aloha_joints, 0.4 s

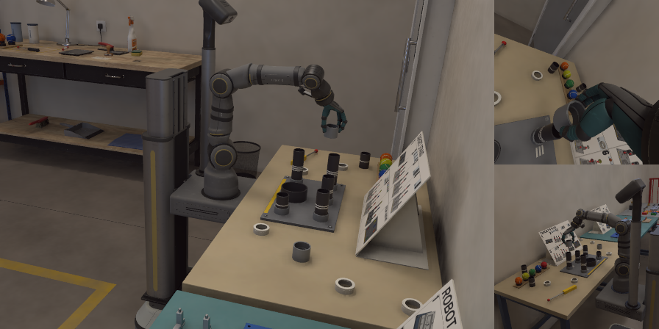R joints -25 -7 -28 92 24 69 -48, 443 43 228, -1 1 -100, 76 65 0, 41, tips 13 11 104, 18 65 105, 3 64 106. Torso joints 355. Base. Camera 594 -1607 701, -25 90 -36, 96 28 5
[-0.430, -0.119, -0.495, 1.603, 0.419, 1.198, -0.846, 0.51, 0.013, 0.011, 0.104, 0.018, 0.065, 0.105, 0.003, 0.064, 0.106, 0.355, 0.000, 0.000, 0.000]

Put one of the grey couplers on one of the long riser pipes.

[-0.407, -0.094, -0.482, 1.682, 0.365, 1.032, -0.717, 0.32, 0.014, 0.028, 0.102, 0.017, 0.053, 0.104, 0.003, 0.057, 0.104, 0.355, 0.000, 0.000, 0.000]
